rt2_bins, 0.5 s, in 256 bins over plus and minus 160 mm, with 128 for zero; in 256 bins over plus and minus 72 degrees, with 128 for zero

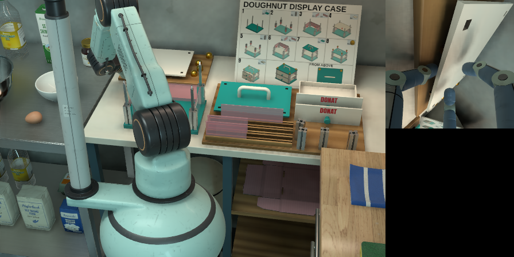R 601 220 45, 76 -34 -55, 50 -23 83, 40, tips 0 -27 146, 25 14 147, -25 14 147. Base. Camera -1046 -285 1088, 77 16 -61, 17 -98 -3

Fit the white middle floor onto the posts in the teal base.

0 136 125 128 128 128 128 176 128 126 128 128 128 128 128 128 128 128 128 128
